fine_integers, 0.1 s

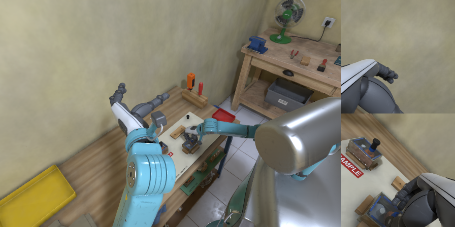R 445 -288 74, -2 1 -100, 97 -26 -2, 23, tips 15 27 124, 21 65 125, 4 66 125. L 447 63 705, 16 -98 -8, -99 -17 2, 96, tips 15 12 123, 21 -106 124, 4 -106 125. Base. Camera 198 357 1021, 35 -60 -72, -88 -48 -3
44508,-28791,7420,-24786,-18982,147,2336,1537,2719,12434,2124,6487,12461,395,6624,12472,44714,6271,70510,13998,-11631,12733,9600,1514,1194,12311,2122,-10561,12426,408,-10615,12531,0,0,0

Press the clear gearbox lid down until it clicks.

44469,-28832,6768,-24751,-18954,234,2897,1535,2595,12447,2124,7036,12562,395,6886,12567,44858,6188,70474,14007,-11629,12722,9600,1513,1192,12311,2122,-10561,12426,408,-10614,12531,-9,24,1
